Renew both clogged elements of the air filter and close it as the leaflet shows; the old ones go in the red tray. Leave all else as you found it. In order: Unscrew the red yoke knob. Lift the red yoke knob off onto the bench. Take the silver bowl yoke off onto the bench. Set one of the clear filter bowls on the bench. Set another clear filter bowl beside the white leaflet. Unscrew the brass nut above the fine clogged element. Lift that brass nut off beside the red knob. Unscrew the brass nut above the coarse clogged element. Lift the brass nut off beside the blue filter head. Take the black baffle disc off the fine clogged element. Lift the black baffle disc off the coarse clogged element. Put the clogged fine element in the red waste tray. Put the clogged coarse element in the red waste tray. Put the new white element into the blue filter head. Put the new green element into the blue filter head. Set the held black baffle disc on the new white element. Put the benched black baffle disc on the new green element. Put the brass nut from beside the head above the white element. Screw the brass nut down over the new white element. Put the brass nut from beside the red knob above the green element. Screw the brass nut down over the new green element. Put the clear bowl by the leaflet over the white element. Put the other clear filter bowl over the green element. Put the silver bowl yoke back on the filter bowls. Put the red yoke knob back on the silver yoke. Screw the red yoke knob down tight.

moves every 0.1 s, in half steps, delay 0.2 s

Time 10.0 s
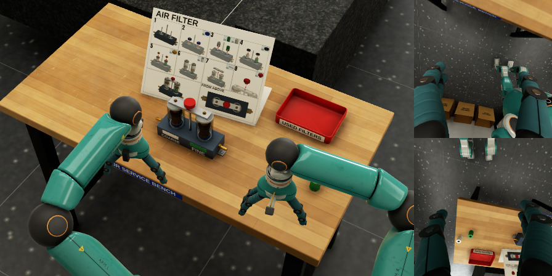C551 R541813446500600500403500526126t500425646i512574647m488574647e609773420 L455813476500600500597500474126t500575645i512426647m488426647e419772413

B519529490
B520531490
B522533490
B523535489
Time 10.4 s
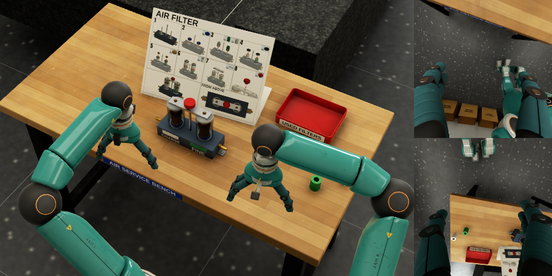C551 R533813458500600500404500529126t500425646i512574647m488574647e601773429 L448813491500600500596500471126t500575645i512426647m488426647e411772427

B523536489
B523537489
B524538488
B525538488
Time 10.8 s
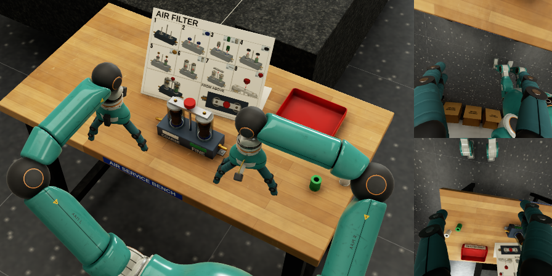C551 R525813469500600500405500532126t500425646i512574647m488574647e591773440 L441813505500600500595500469126t500575645i512426647m488426647e401772444

B526539488
B527540487
B527540487
B526540487
